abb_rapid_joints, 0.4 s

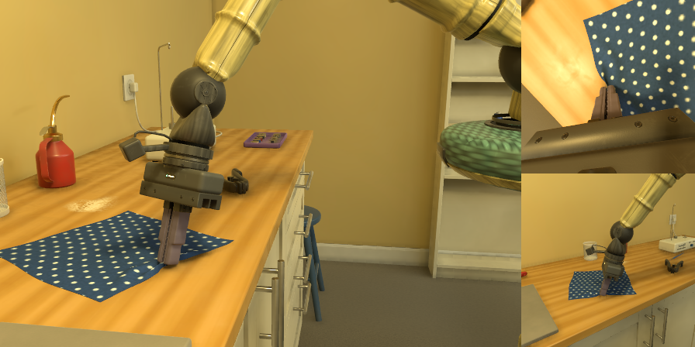R joints -9 56 20 93 -13 20 -32, 590 265 15, 14 27 -95, 89 -47 0, 2. Torso joints 762. Camera 357 917 293, 16 -96 -23, -99 -16 0
MoveAbsJ [-9.4,56.1,20.1,92.6,-12.8,20.3,-31.7], vmax, fine, tool0;
g_MoveTo 1.6;
Set_torso [761.5];

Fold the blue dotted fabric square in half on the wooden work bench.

MoveAbsJ [-7.9,55.6,21.1,90.7,-12.7,23.1,-32.8], vmax, fine, tool0;
g_MoveTo 1.2;
